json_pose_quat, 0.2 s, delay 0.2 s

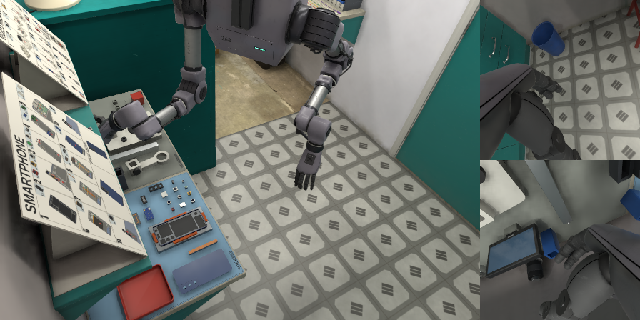R 430 -434 1017, 0 -100 -8, 55 7 -83, 59, tips 15 10 125, 24 83 125, 5 83 125, -11 40 66, -27 38 59. L 83 305 826, -33 10 -94, -94 8 34, 96, tips 15 12 123, 26 -105 124, 5 -106 125, -16 -106 122, -40 -102 103. Base. Camera 1025 418 1857, -63 -27 -73, -44 90 5
{"right": {"position": [0.430, -0.434, 1.017], "rotation": [0.195, 0.214, 0.704, -0.649], "gripper": 0.059, "thumb": [0.015, 0.010, 0.125], "index": [0.024, 0.083, 0.125], "middle": [0.005, 0.083, 0.125], "ring": [-0.011, 0.040, 0.066], "little": [-0.027, 0.038, 0.059]}, "left": {"position": [0.083, 0.305, 0.826], "rotation": [0.090, 0.663, -0.728, -0.152], "gripper": 0.096, "thumb": [0.015, 0.012, 0.123], "index": [0.026, -0.105, 0.124], "middle": [0.005, -0.106, 0.125], "ring": [-0.016, -0.106, 0.122], "little": [-0.040, -0.102, 0.103]}, "base": [0.000, 0.000, 0.000]}

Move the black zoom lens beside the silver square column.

{"right": {"position": [0.417, -0.451, 1.017], "rotation": [0.247, 0.349, 0.654, -0.624], "index": [0.024, 0.084, 0.125], "middle": [0.005, 0.084, 0.125]}, "left": {"position": [0.082, 0.305, 0.826]}}
